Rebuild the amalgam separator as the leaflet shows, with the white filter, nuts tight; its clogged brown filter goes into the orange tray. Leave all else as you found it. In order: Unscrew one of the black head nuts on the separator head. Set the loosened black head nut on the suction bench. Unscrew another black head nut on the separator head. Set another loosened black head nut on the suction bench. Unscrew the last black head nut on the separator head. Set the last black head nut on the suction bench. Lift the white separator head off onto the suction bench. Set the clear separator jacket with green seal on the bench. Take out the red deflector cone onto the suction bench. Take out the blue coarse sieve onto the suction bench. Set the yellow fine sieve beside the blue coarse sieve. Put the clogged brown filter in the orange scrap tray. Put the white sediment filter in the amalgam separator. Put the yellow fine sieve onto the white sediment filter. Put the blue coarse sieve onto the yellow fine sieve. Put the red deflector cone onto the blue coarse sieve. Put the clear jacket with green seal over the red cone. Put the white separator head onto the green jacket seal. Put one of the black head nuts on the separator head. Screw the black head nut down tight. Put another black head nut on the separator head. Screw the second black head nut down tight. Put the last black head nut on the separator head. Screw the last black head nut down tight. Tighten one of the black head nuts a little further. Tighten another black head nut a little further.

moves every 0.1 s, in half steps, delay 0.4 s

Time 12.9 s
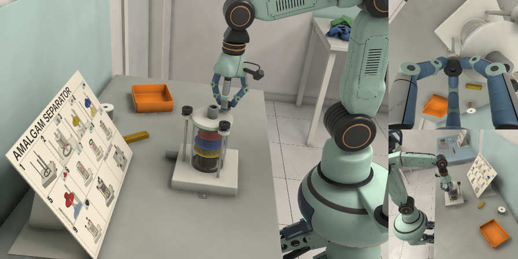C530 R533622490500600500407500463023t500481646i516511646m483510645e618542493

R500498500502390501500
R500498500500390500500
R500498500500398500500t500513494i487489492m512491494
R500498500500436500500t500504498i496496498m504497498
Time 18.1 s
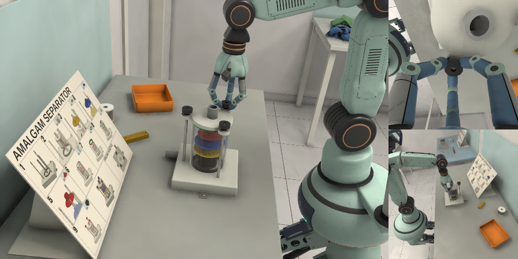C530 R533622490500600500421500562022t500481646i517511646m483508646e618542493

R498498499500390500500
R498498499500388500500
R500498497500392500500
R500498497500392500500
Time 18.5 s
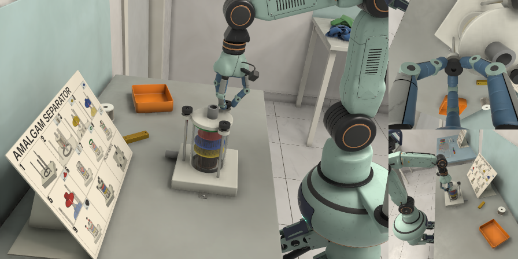C530 R533622490500600500401500483022t500481646i517510646m483509646e618542493

R500498497500390500500
R501498498500390500500
R501498498500392500500
R501498498500398500500t500512495i486490492m516493492
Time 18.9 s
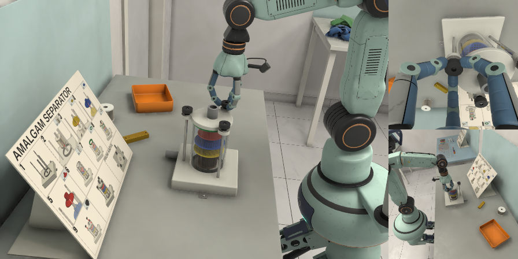C530 R533622490500600500446500416022t500481646i517510646m483509646e618542493

R501498498500436500500t500504499i495497498m506498498
R501498498500486500500t500499500i501500500m499500500
R503498500500544500500t500497500i503501500m497502500
R502500501500588500500t500495500i504502500m496503500
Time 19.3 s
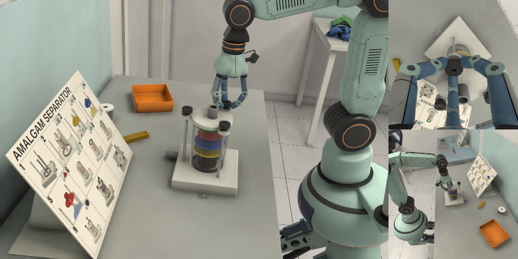C530 R533622490500600500527500404022t500481646i517510646m483509646e618542493

R500500500500606500500t500493500i506504500m494504500
R500500500498610499500i504503500m495503500
R500500500498610499500m497502500
R500500500500610500500t500499500
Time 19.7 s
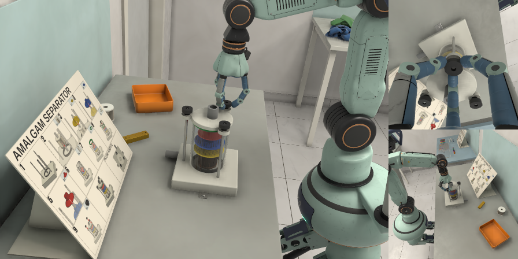C530 R533621490500600500539500408027t500479647i519510646m482510647e618542493

R500500500500608500500
R500500500500610500500
R500500500500608500500
R500500500500610500500
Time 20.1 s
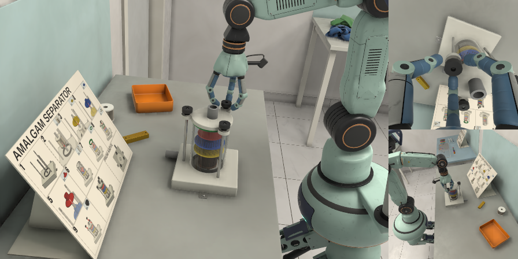C530 R533621490500600500459500409039t500472647i524514646m476513647e618542493

R500500500500608500500
R500500500500610500500
R500500500500610500500
R500500500500610500500
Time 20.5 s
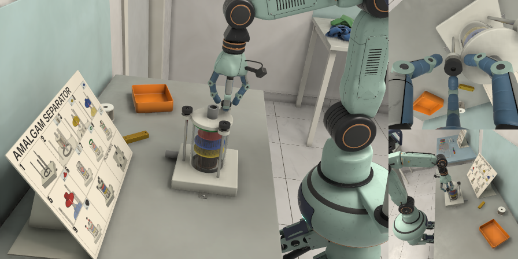C530 R533621490500600500405500469039t500472647i524514646m476514647e618542493

R500500500500610500500
R500500500499610502500
R500500500499610502500
R500500500500610500500
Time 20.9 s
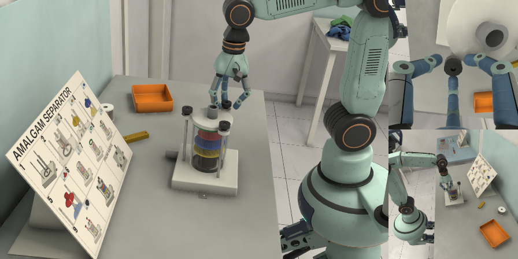C530 R533621490500600500413500549039t500472647i524514646m476514647e618542493

R500500500500610500500
R500500500500608500500
R500500500500610500500
R500500500500608500500
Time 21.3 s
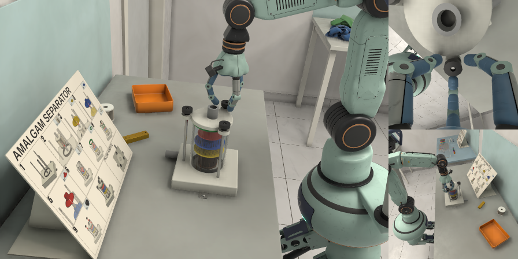C530 R533621490500600500478500598039t500472647i524514646m476514647e618542493

R500500500500608500500
R501500498500602500500t500506500i496498500m505497500
R500500500500564500500
R500500500500522500500t500506500
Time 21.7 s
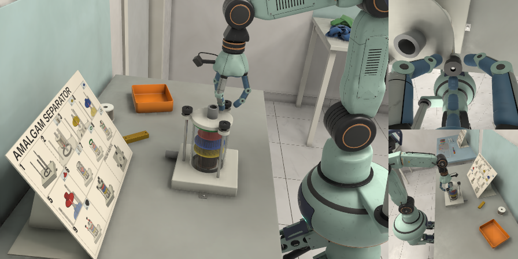C530 R533621490500600500558500581039t500472647i524514646m476514647e618542493

Rt500506500i496498500m505497500
Rt500506500i496498500m505497500
Rt500501499i496498500m505497500
Ri496497500m500500499
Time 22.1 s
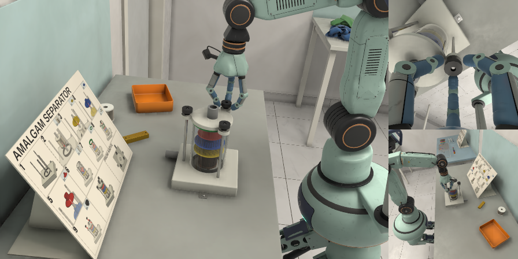C530 R533621490500600500596500527033t500476647i522513646m479512647e618542493

R500502500500492500500t500509497i493496497m508495496
R500502500500454500500t500516494i486492493m516491492
R500500500500412500500t500518492i484490490m519489489
R500500500500394500500t500515493i487491492m517491491
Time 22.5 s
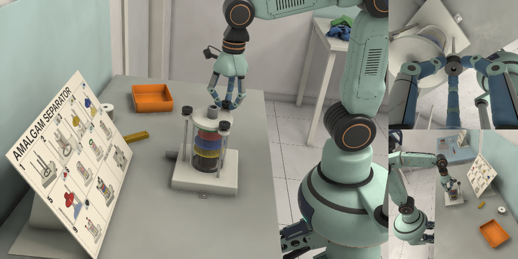C530 R533621490500600500597500525026t500479648i519511647m482510648e618542493

R502500501500392500500t500516493i485489491m519490490
R502498501500390500500t500517492i483488489m521490488
R502498501500390500500t500518492i482487489m522490488
R499498502500390500500
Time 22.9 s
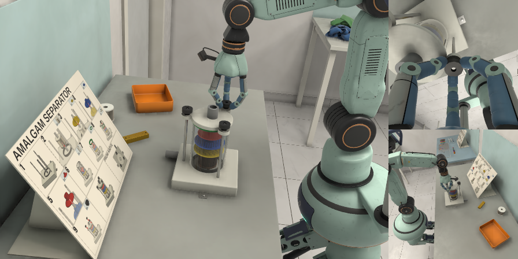C530 R533621490500600500582500557023t500481647i517511646m483509647e618542493

R499498502500390500500
R499498502500390500500
R499498502500390500500
R500498500500390500500
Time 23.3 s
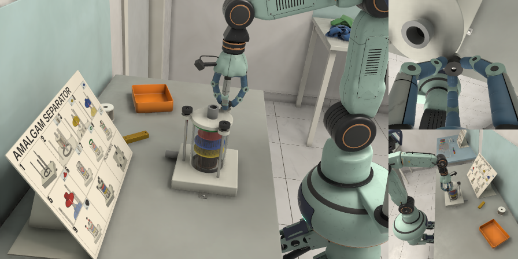C530 R533621490500600500514500599023t500481647i517511646m483508646e618542493

R498498499499390502500
R497498500499390502500i483486489m522491488
R497498500500390500500
R498498499500390500500
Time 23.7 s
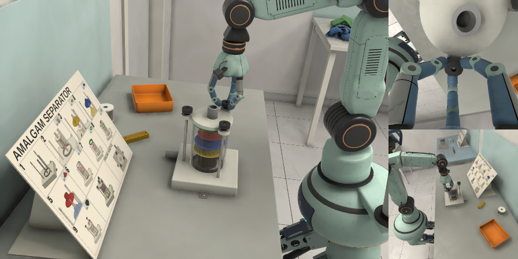C530 R533621490500600500436500577022t500481647i516511646m483508646e618542493

R498498499500390500500
R498498499500390500500
R498498499500392500500
R500498497500392500500
